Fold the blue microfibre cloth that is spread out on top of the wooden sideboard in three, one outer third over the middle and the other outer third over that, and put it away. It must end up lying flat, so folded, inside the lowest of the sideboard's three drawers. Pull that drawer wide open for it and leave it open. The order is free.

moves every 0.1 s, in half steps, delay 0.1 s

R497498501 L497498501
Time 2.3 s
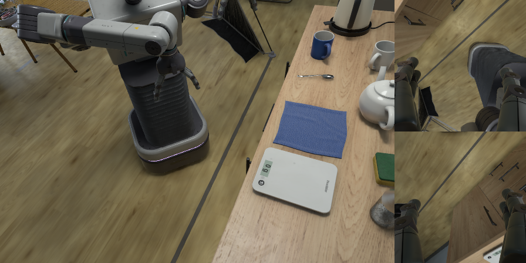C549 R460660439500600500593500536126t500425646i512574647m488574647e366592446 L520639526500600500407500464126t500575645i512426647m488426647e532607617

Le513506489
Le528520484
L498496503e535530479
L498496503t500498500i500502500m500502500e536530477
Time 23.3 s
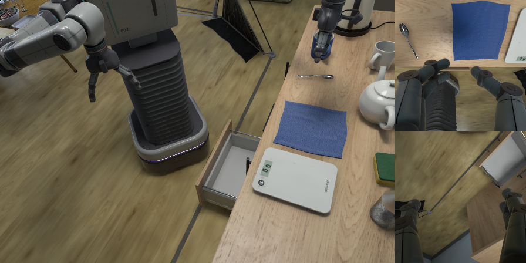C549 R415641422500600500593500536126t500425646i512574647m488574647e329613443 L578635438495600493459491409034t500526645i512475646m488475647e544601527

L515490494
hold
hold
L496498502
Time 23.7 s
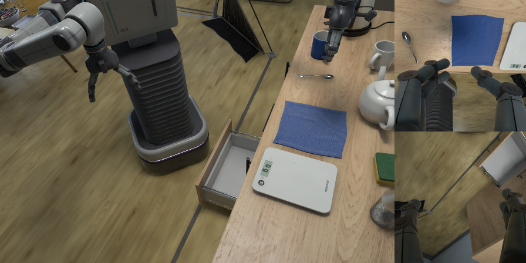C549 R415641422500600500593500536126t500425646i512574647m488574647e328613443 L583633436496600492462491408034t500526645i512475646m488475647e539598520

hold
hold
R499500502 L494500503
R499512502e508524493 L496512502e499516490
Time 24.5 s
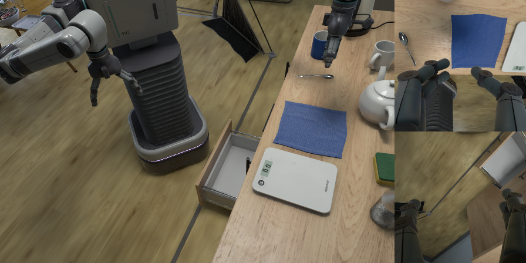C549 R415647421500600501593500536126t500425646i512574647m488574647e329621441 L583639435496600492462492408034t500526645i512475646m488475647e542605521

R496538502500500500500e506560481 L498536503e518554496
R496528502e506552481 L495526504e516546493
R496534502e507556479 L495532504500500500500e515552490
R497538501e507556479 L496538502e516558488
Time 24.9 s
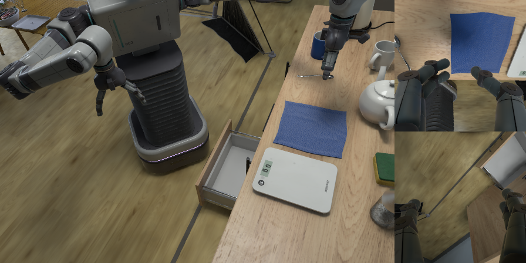C549 R415657421499600501593500536126t500425646i512574647m488574647e330634437 L583650435496600492462492408034t500526645i512475646m488475647e548617523

R499540502e506552478 L496540502e516560488
R499536502e503546479 L496536502e515558490
R498536503e503544479 L498534503e515558490
R498536503e503544479 L497534505e516560488
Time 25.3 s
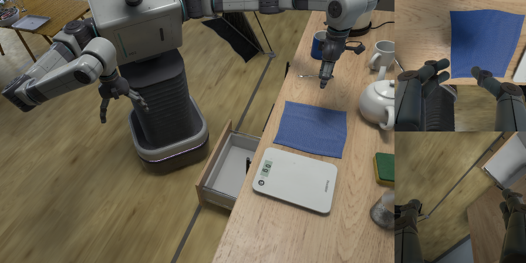C549 R415666421499600501593500536126t500425646i512574647m488574647e330644433 L583659434496600493462492408034t500526645i512475646m488475647e553629523

R498534503e503544479 L495532504e514562487
R496530502e502540480 L495528504e514560487
R495522504e503536479 L495516504498500499500e512556486
R496508507498500499500e506530481 L496502507e509544484
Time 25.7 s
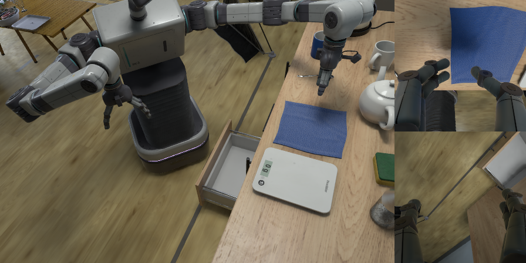C549 R415674421499600501593500536126t500425646i512574647m488574647e330653429 L583666435496600493462492408034t500526645i512475646m488475647e557642523

R497494505e506514490 L496490507
hold
hold
L496504502500500500500
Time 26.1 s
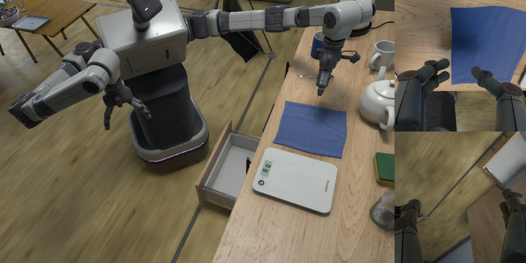C549 R415674422500600500593500536126t500425646i512574647m488574647e330656427 L583666435497600491462491408034t500526645i512475646m488475647e558647523

hold
L498508499
L497518501
L499538502
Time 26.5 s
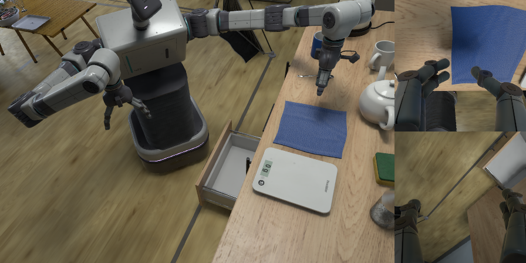C549 R415675422500600500593500536126t500425646i512574647m488574647e330656427 L582667436497600491462491408034t500526645i512475646m488475647e558647523

L499564502
L499582502
L499580502502498501500
L497564501
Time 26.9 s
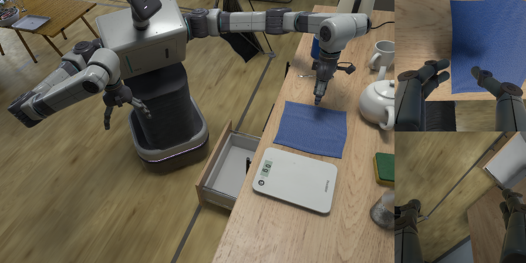C549 R415674422500600500593500536126t500425646i512574647m488574647e330656427 L582679436497600492462491408034t500526645i512475646m488475647e560653527

L496544502500500500500
L496528502
L497516501
L497516501
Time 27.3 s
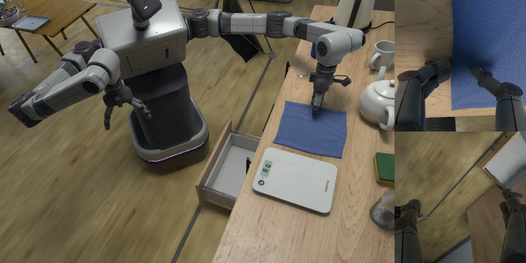C549 R415674422500600500593500536126t500425646i512574647m488574647e330656427 L583689436497600492462491408033t500526645i512476646m488476646e561657529

hold
Li500498501m500498501
Li500497502m500497502
hold
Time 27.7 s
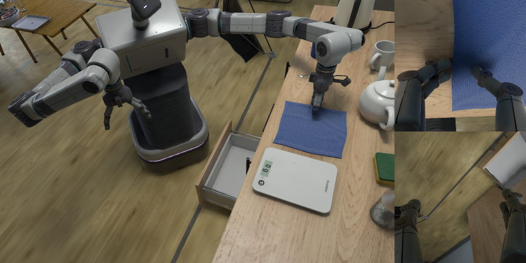C549 R415675422500600500593500536126t500425646i512574647m488574647e330656427 L583690436497600492462492408032t500526645i512477645m488477645e561657529

L497514498t500496500i500501502m500501502
L496514495t500495500i500503501m500502501
L495514493t500495500m500503501
L493516492t500495500i500504501m500504501
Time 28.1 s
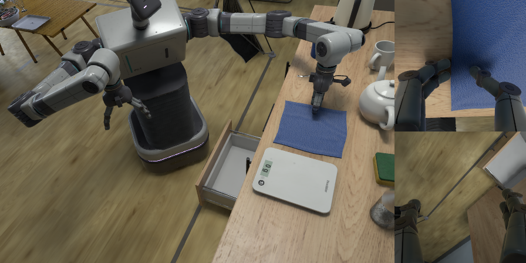C549 R415675422500600500593500536126t500425646i512574647m488574647e330656427 L583690436497600493462492408030t500523645i512476646m488476646e561657528

L493516492t500495500
L493516492t500495500i500504501
L496516491t500495500i500504501m500504501
L496516491t500495500
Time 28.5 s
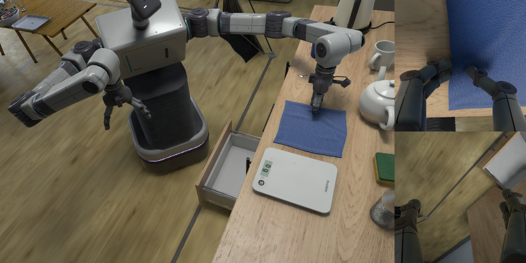C549 R415675422500600500593500536126t500425646i512574647m488574647e330656427 L582690435497600493462492408022t500517646i512479646m488478646e561657527

L494516490t500495500i500504500m500504500
L494516490t500495500i500505500m500504500
L494516490t500495500m500504500
L495514493t500495500
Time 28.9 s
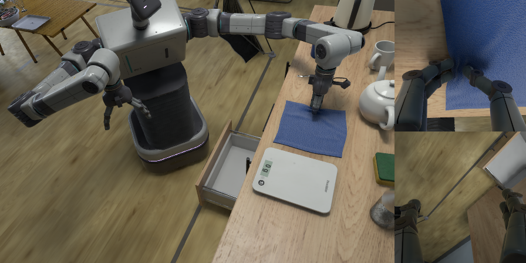C549 R415675422500600500593500536126t500425646i512574647m488574647e330656427 L581690433497600493462492408013t500511645i512482646m488481646e560657526

L497514494t500496500i500503501m500503501
L498514496t500496501i500503501m500503501
Lt500496501i500504501m500503501
Lt500496500i500504500m500504500
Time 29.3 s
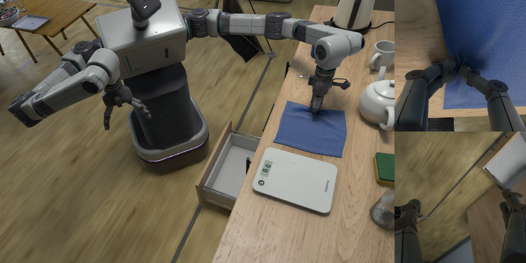C549 R415674422500600500593500536126t500425646i512574647m488574647e330656427 L581690432497600492462491408006t500507646i512485646m488483646e560657525

Lt500501500i500505500m500505500
Li500506500m500505500
L499514502m500505500
L501510503i500506500m500505500
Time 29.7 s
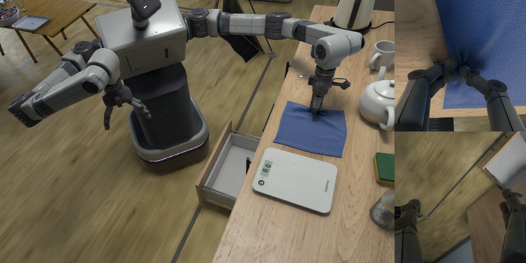C549 R415674422500600500593500536126t500425646i512574647m488574647e330656427 L581690432497600492462491408003t500507646i512487647m488486647e560657525

L502504508i500506500m500505500
L506494517i500506500m500506500
L510488531i500507499m500506499
L516488546i500508499m500507499
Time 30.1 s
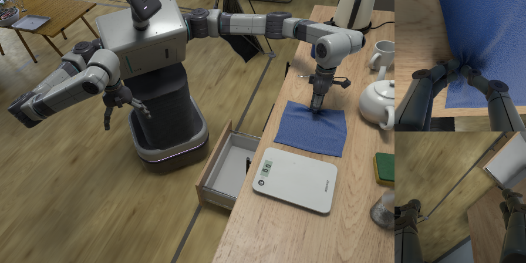C549 R415675421500600500593500536126t500425646i512574647m488574647e330656427 L582689434497600492462492408002t500510647i512491648m488489647e561657527

L518490554i500508499m500507499
L518494554i500508499
L520498550m500507499
L517500544t500493497i500506497m500504498
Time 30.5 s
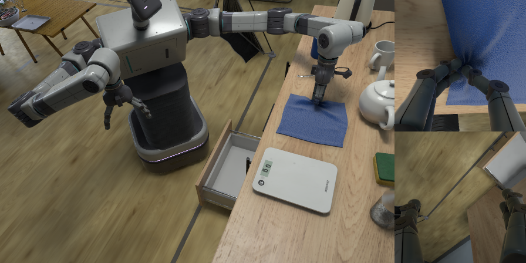C549 R415674422500600500593500536126t500425646i512574647m488574647e330656427 L586688445497600492462491408001t500511647i512494649m488493648e563657536

L512498536t500482492i500514493m500512494
L507496525t500473485i500522488m500519489
L503496515t500469481i500525485m500523487
hold
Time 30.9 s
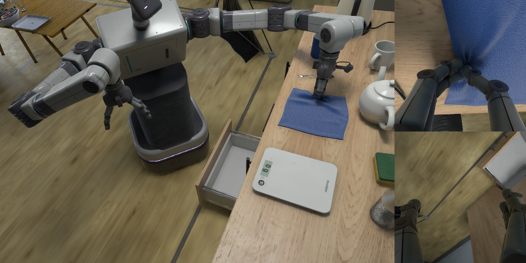C549 R415674422500600500593500536126t500425646i512574647m488574647e330656427 L589688451497600492462491408000t500510647i512495648m488495647e564658542

Li500525486m500522488
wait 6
L494490499
L494480494
L490466485
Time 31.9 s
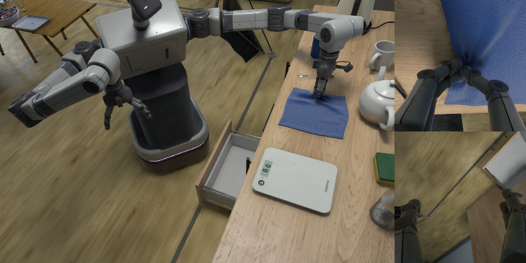C549 R415674422500600500593500536126t500425646i512574647m488574647e330656427 L589688452496600492462491408000t500509646i512496648m488495647e564658543

L486458476
L481464464
L478478453
L476496449
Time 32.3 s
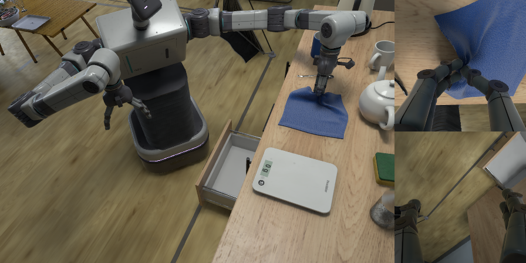C549 R415674422500600500593500536126t500425646i512574647m488574647e330656427 L587681446496600492462491408000t500509646i512496648m488495647e563655536

L477506452
L485520473
L494528494
L501526507
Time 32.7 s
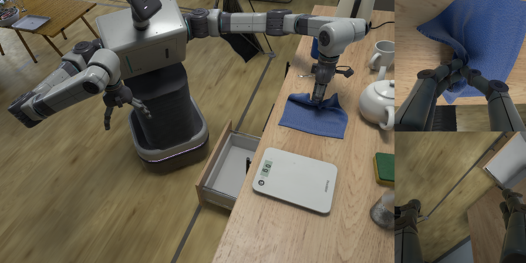C549 R415675421500600500593500536126t500425646i512574647m488574647e330656427 L583682437496600492462492408000t500509646i512496648m488495647e561655528

L501516507
L500506504
hold
hold
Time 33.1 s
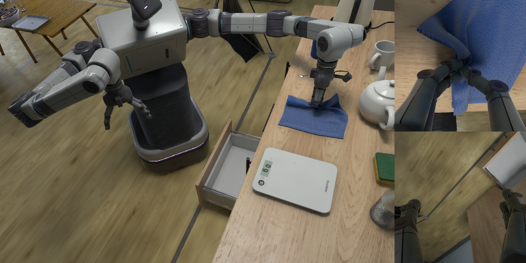C549 R415674422500600500593500536126t500425646i512574647m488574647e330656427 L583687438497600492462491408000t500509646i512496648m488495647e562657530

hold
hold
hold
L498498503
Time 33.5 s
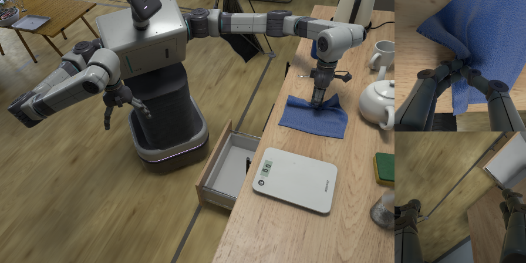C549 R415675422500600500593500536126t500425646i512574647m488574647e330656427 L583687438497600492462491408000t500509646i512496648m488495647e562657530

hold
hold
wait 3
L496496495t500474485i500521488m500518490
L493496492t500490493i500505495m500503496
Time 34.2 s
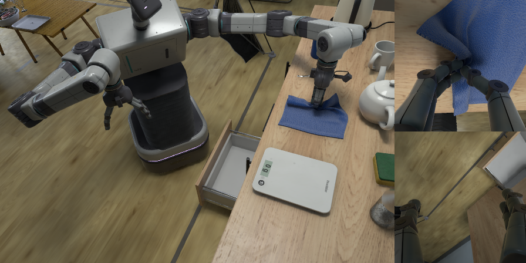C549 R415675422500600500593500536126t500425646i512574647m488574647e330656427 L583687438497600492462491408000t500509646i512496648m488495647e562657530

L492496486t500510498i500486498m500486499
L490494485t500517500i500482499m500481500
L489494482t500519501i500479500m500480501
L490494485t500513501i500486500m500487501
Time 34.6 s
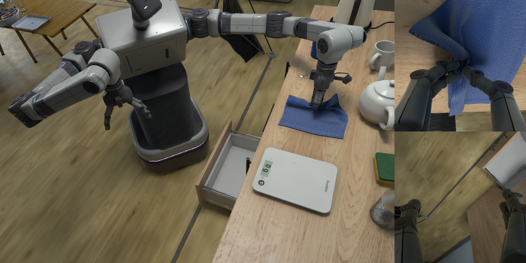C549 R415675422500600500593500536126t500425646i512574647m488574647e330656427 L582687435496600492462491408012t500515644i512487646m488486646e561657528

L491492483t500504500i500494500m500495500
L489490482i500499500
L489478480m500501500
L487468479
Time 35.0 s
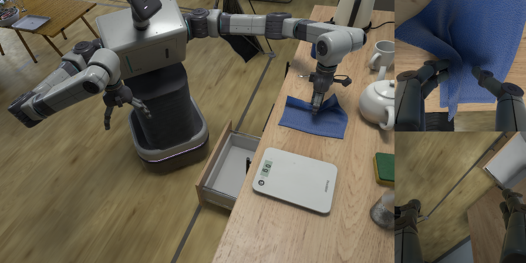C549 R415675422500600500593500536126t500425646i512574647m488574647e330656427 L581686432496600492462491408036t500527645i512474646m488474647e560656524

L489464482
L493472489
L496482495
hold
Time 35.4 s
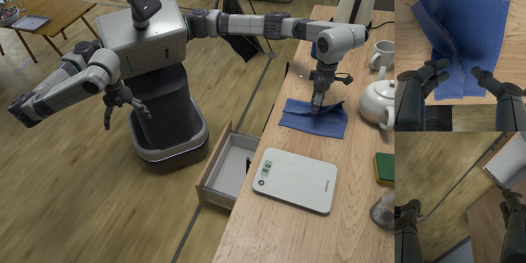C549 R415675422500600500593500536126t500425646i512574647m488574647e330656427 L579680428496600492462491408035t500527645i512475646m488475647e557653519

hold
hold
hold
hold
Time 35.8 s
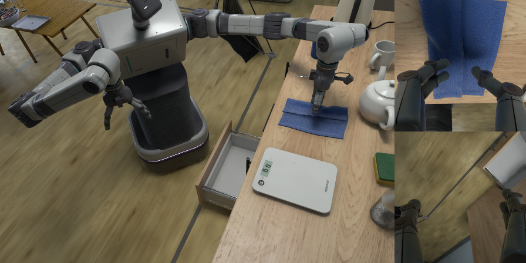C549 R415675422500600500593500536126t500425646i512574647m488574647e330656427 L579680427497600492462491408035t500527645i512475646m488475647e557652518

L497492501500484500500
L495490497500464500500
L492484493500438500500
L492478491500418500500
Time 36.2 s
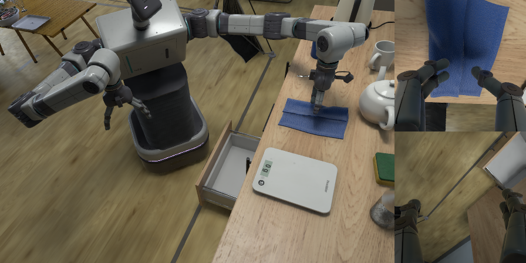C549 R415675422500600500593500536126t500425646i512574647m488574647e330656427 L579679427497600492474491404035t500527645i512475646m488475647e557652518

L491476488500404500500
L492478486500400500500
L490482485500400500500
L490484485501402498500
